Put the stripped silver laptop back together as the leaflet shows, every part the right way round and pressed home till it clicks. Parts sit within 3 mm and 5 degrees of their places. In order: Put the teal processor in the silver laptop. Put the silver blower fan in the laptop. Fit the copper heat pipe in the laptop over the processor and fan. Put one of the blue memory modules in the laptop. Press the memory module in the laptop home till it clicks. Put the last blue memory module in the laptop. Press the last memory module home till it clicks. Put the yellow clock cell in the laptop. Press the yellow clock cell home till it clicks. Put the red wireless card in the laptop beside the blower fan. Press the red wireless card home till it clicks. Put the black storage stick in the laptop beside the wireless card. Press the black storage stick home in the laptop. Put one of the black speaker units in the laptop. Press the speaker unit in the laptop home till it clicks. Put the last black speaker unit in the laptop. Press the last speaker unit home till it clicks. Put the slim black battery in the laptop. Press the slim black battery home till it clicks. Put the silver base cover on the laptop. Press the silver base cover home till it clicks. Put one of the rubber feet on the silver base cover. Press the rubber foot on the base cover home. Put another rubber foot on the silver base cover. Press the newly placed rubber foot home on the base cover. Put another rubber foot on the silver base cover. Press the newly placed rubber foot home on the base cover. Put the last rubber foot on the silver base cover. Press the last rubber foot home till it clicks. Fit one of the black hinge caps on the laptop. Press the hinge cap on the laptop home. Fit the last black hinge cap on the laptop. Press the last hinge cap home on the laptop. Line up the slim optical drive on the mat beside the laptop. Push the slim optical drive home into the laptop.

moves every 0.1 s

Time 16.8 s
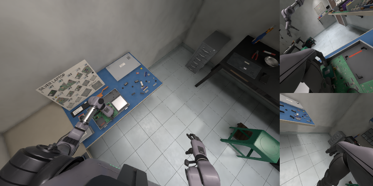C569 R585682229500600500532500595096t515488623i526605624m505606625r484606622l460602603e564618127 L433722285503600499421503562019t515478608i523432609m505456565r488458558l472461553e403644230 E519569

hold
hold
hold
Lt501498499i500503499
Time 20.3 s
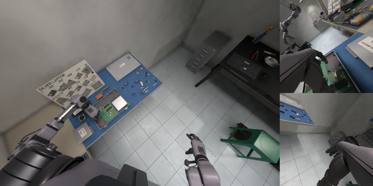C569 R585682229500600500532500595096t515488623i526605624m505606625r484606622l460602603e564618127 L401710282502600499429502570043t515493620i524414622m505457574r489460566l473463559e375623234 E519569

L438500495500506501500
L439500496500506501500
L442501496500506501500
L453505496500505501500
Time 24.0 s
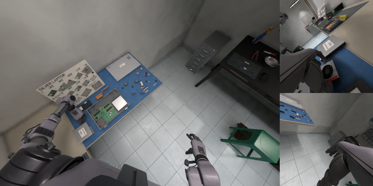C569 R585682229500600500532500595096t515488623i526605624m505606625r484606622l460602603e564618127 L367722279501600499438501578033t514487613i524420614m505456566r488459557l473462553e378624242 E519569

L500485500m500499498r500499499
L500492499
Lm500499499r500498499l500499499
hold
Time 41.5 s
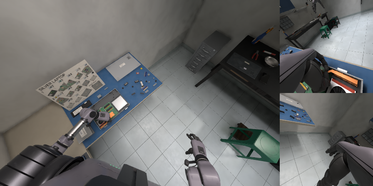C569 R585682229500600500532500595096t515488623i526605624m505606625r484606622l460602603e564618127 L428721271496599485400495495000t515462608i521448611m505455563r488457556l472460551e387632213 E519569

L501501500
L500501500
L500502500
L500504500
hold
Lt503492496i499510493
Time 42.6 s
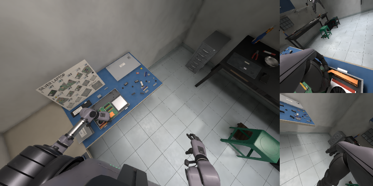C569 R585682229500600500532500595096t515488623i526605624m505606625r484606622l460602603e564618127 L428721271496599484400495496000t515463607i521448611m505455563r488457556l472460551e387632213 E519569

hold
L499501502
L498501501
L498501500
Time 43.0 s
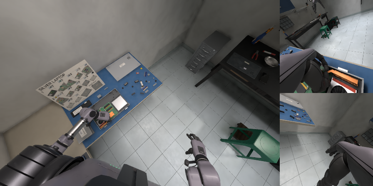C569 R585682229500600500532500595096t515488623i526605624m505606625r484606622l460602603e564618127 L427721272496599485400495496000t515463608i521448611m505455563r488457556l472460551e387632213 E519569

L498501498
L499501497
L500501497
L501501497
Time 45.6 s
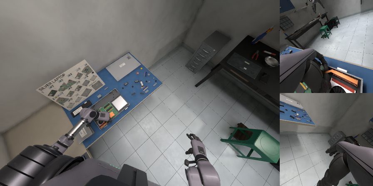C569 R585682229500600500532500595096t515488623i526605624m505606625r484606622l460602603e564618127 L428721271496599485400495496002t515468607i522446608m505455563r488457556l472460551e387633213 E519569

L501502500t500499501i501491502m500500506r500501505l501502506
Lt500498500i500493502m500500506r500501505l500501504
Li500493503m500500505r500501505l500500503
Lt500499500l500500502
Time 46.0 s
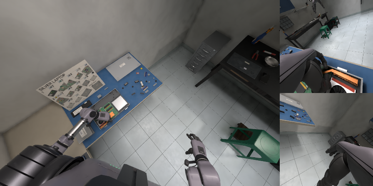C569 R585682229500600500532500595096t515488623i526605624m505606625r484606622l460602603e564618127 L427721271496599485400495496004t515467608i522440608m505456573r489460564l473462558e387633213 E519569

L501500499
L501497499i500494504m500500501
L502493499
L502489499i500497503
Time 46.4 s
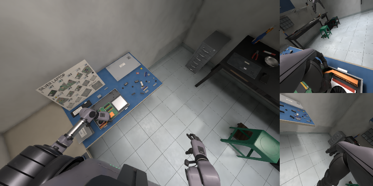C569 R585682229500600500532500595096t515488623i526605624m505606625r484606622l460602603e564618127 L428720271496599485400495496006t515467608i522435611m505456574r489460566l473462559e386632213 E519569

L500486500i500503499
L499487501i499505498
hold
Li500503499
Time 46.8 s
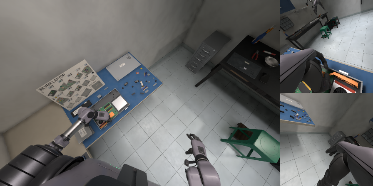C569 R585682229500600500532500595096t515488623i526605624m505606625r484606622l460602603e564618127 L427715271495599485400494496004t515467608i522439610m505456574r489460566l473462559e383629213 E519569

hold
hold
L500494500
L500489500
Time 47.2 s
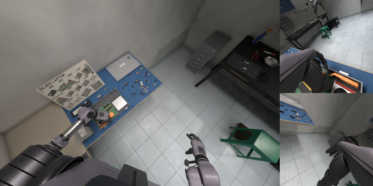C569 R585682229500600500532500595096t515488623i526605624m505606625r484606622l460602603e564618127 L428713271495599485400495495003t515467608i522440610m505456574r489460566l473462559e382628213 E519569

L499486500
L500488500
L500492500
hold
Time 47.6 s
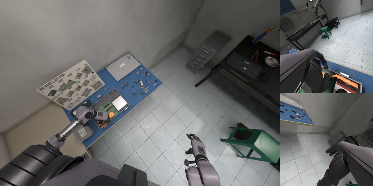C569 R585682229500600500532500595096t515488623i526605624m505606625r484606622l460602603e564618127 L427709271495599485400494496003t515467608i522440610m505456574r489460566l473462559e378624214 E519569

L500500500
hold
Li500499500
Lt512495503i501491504m500500505r500500501
Lt533479500i503462510m500489532r500501516l500501506
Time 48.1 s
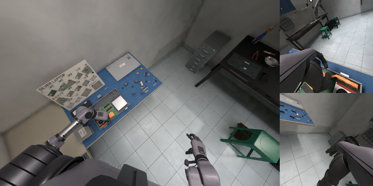C569 R585682229500600500532500595096t515488623i526605624m505606625r484606622l460602603e564618127 L427709271495599485400494496004t523464611i523434613m505457579r489460567l473462560e378624214 E519569

Lt544462489i506439502m500446550r499475548l499493528
Lt534450474i507433483m500403527r494423546l492457544
Lt505449467i505456478m500406492r492403514l484422522
Lt494467476m500446476r493429486l484426494
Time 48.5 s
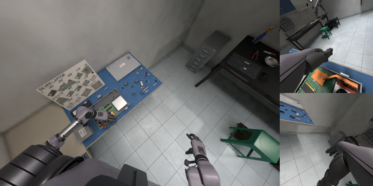C569 R585682229500600500532500595096t515488623i526605624m505606625r484606622l460602603e564618127 L428710271495599485400495496033t564406581i530359600m505356611r482375613l461402602e378624214 E519569

Lt491486490i500498497m500488491l493466487
Lt496499500i499511511m500508506r499492493l498492494
Lt496512508i495540526m500547521r502520512l501505504
Lt490526511i493571527m500589500r506567514l509540513
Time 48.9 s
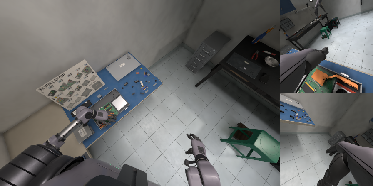C569 R585682229500600500532500595096t515488623i526605624m505606625r484606622l460602603e564618127 L428710271495599485400495496006t556405582i527385620m505384624r482375612l458387594e378624214 E519569

Lt479539508i492578512m500587466r508593481l515573493
Lt468545497m500552453r505569453l513566466
Lr502529456l506534458
Lt486517497
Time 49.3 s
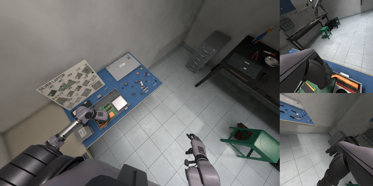C569 R585682229500600500532500595096t515488623i526605624m505606625r484606622l460602603e564618127 L428710271495599485400495496000t530451587i520461621m505456579r489460572l473462565e378624214 E519569

Lt493505494i501494502m500501494r500501493
L501500501501500500500t492506496m500500496r500500495l500500497
L505501509504500499500t493504495i501489505
L509503519507500498500t493504494i501491504
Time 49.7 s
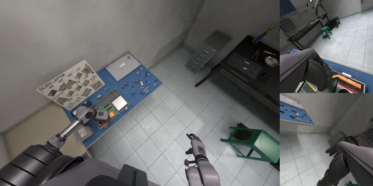C569 R585682229500600500532500595096t515488623i526605624m505606625r484606622l460602603e564618127 L429710274496599488400496495000t530453586i520464620m505457575r489460566l473463560e379625214 E519569

L512505527509500497500t493505495i501490504
L513507529510500497500t493504494i501489505
L510511521507500498500t493505495i501489506
L506514512504500499500t495503497i501493503
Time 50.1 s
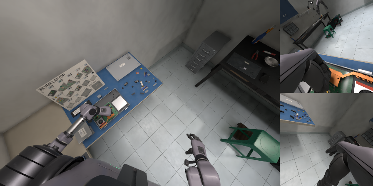C569 R585682229500600500532500595096t515488623i526605624m505606625r484606622l460602603e564618127 L433714284500600499400500495000t524457581i520455624m505457575r489460566l473463560e385632216 E519569

L502513504t498501499i500496501
L500509501
L499506500i500497501
L500505500t500499499i500497501
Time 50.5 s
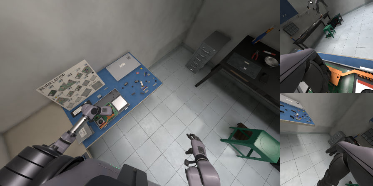C569 R585682229500600500532500595096t515488623i526605624m505606625r484606622l460602603e564618127 L434717284500600500400500495000t522458581i520456623m505457575r489460566l473463560e389634216 E519569

Li501494502
Lt500499498
Li501492503
Li501492503
hold
L498503500t500499499
L498502500i501492503
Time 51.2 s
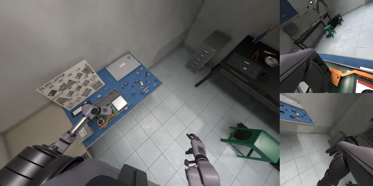C569 R585682229500600500532500595096t515488623i526605624m505606625r484606622l460602603e564618127 L434716284500600500400500495000t522457581i520455624m505457575r489460566l473463560e389634216 E519569

L500502501t499499499
hold
L502503502t499499500
L502503502i501493502
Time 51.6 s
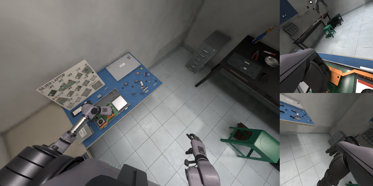C569 R585682229500600500532500595096t515488623i526605624m505606625r484606622l460602603e564618127 L434716285500600500400500495000t521456580i520454624m505457575r489460566l473463560e389635216 E519569

L502503502
L503503502
L503503502i501492503
L503503502
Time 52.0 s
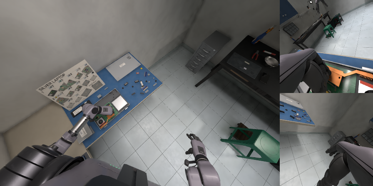C569 R585682229500600500532500595096t515488623i526605624m505606625r484606622l460602603e564618127 L435716285500600500400500495000t521456580i520455624m505457575r489460566l473463560e390635217 E519569

L502503502
Li501491503
L500503502
L499503502i501491503
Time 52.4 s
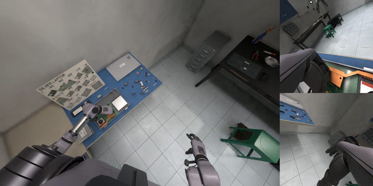C569 R585682229500600500532500595096t515488623i526605624m505606625r484606622l460602603e564618127 L435716286500600500400500495000t521456580i520454624m505457575r489460566l473463560e391636217 E519569

L498503501i501491503
L498504499
L498504498
L499504496
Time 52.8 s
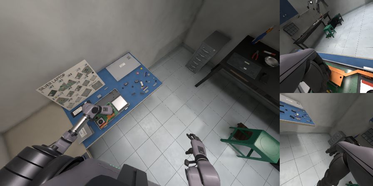C569 R585682229500600500532500595096t515488623i526605624m505606625r484606622l460602603e564618127 L435716286500600500400500495000t521456580i521451625m505457575r489460566l473463560e390635217 E519569

L501504496
L502504496i500495502
L503504497
L503504499
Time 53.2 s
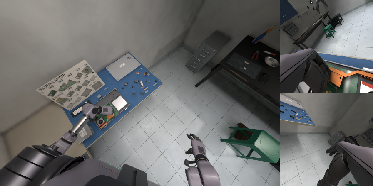C569 R585682229500600500532500595096t515488623i526605624m505606625r484606622l460602603e564618127 L435716286500600500400500495000t521456580i521451625m505457575r489460566l473463560e391636216 E519569

L500505500i501492502
L498505501
L497506501i501490503
Li500497502
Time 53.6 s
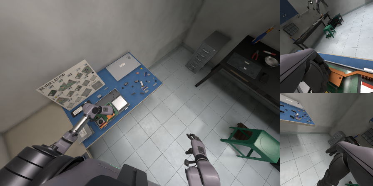C569 R585682229500600500532500595096t515488623i526605624m505606625r484606622l460602603e564618127 L436716286500600500400500495000t521456580i521451625m505457575r489460566l473463560e391636217 E519569

L499501500
L499493500
L499486500i500498501
L499483500i500503499
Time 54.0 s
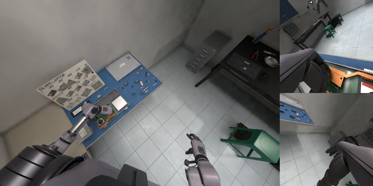C569 R585682229500600500532500595096t515488623i526605624m505606625r484606622l460602603e564618127 L435713286500600500400500495000t521456580i521448626m505457575r489460566l473463560e388634217 E519569

L500489500i500505499
hold
hold
hold
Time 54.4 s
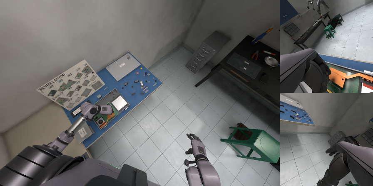C569 R585682229500600500532500595096t515488623i526605624m505606625r484606622l460602603e564618127 L435711286500600500400500495000t521456580i520453624m505457575r489460566l473463560e386633217 E519569

L499506498
L498513496
L498514496
L498512497
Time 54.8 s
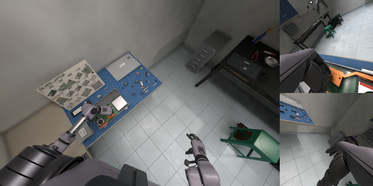C569 R585682229500600500532500595096t515488623i526605624m505606625r484606622l460602603e564618127 L435714285500600500400500495000t521456580i520453624m505457575r489460566l473463560e388634216 E519569

L499508499
L500506499
Li500501500
Li500501500
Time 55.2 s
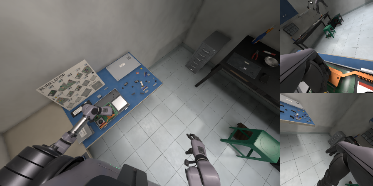C569 R585682229500600500532500595096t515488623i526605624m505606625r484606622l460602603e564618127 L435716284500600500400500495000t521456580i520455624m505457575r489460566l473463560e390635216 E519569

hold
Li500497501
hold
L498502500
L499502500
L500502499i500496501
hold
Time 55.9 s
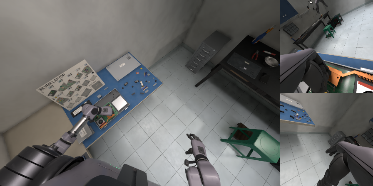C569 R585682229500600500532500595096t515488623i526605624m505606625r484606622l460602603e564618127 L435716284500600500400500495000t521456580i520455624m505457575r489460566l473463560e390635216 E519569

L501502498
hold
L502502497
L502502497i500495502
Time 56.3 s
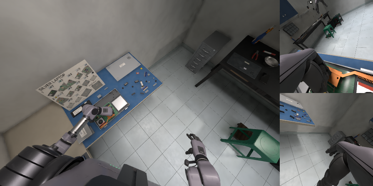C569 R585682229500600500532500595096t515488623i526605624m505606625r484606622l460602603e564618127 L435717284500600500400500495000t521456580i520455624m505457575r489460566l473463560e390635215 E519569

L502502497
Li500494502
L501502499
hold
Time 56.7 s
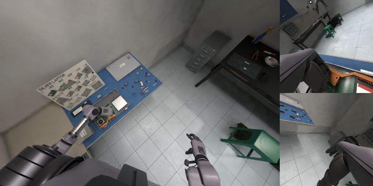C569 R585682229500600500532500595096t515488623i526605624m505606625r484606622l460602603e564618127 L436717283500600500400500495000t521456580i520453625m505457575r489460566l473463560e391635215 E519569

L501501500
L499501501
L498501500
L497501499i500496501
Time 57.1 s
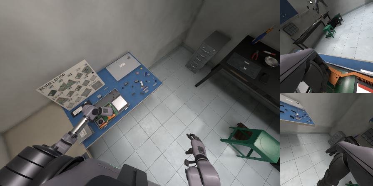C569 R585682229500600500532500595096t515488623i526605624m505606625r484606622l460602603e564618127 L435717283500600500400500495000t521456580i521452625m505457575r489460566l473463560e390635215 E519569

L498502498
L500502497
L501501496i500496501
L502501497
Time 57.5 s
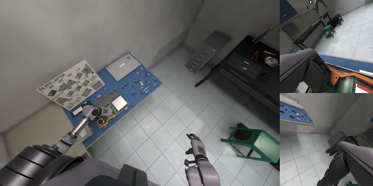C569 R585682229500600500532500595096t515488623i526605624m505606625r484606622l460602603e564618127 L435717282500600500400500495000t521456580i520452625m505457575r489460566l473463560e390635214 E519569

L503501499
L503501502
L501502502
L498502501
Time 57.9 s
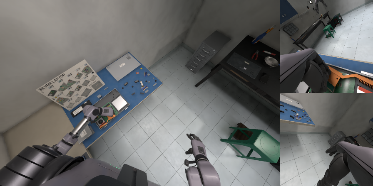C569 R585682229500600500532500595096t515488623i526605624m505606625r484606622l460602603e564618127 L436717283500600500400500495000t521456580i520453625m505457575r489460566l473463560e391636214 E519569

L497504501
Li500496501
L498498500
L498490500
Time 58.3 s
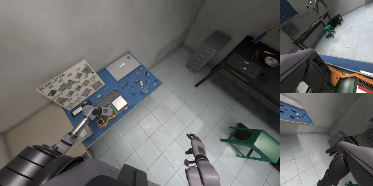C569 R585682229500600500532500595096t515488623i526605624m505606625r484606622l460602603e564618127 L436717283500600500400500495000t521456580i520452625m505457575r489460566l473463560e391635214 E519569

L499484500i500497501
L500483500i500499500
L500489500
Li500499500
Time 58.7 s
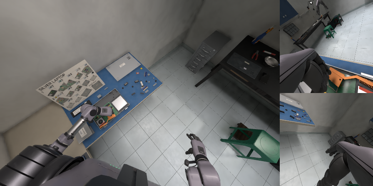C569 R585682229500600500532500595096t515488623i526605624m505606625r484606622l460602603e564618127 L436711283500600500400500495000t521456580i520454624m505457575r489460566l473463560e386632214 E519569

Li500498501
Li500498501
L500501501
L501507501i500501500
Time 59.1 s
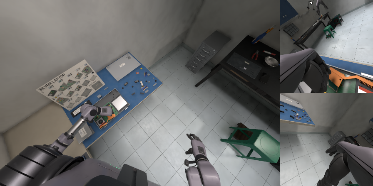C569 R585682229500600500532500595096t515488623i526605624m505606625r484606622l460602603e564618127 L436711283500600500400500495000t521456580i520452625m505457575r489460566l473463560e386632214 E519569

L502512501i500501500
L502513501
L501512501
L500508501
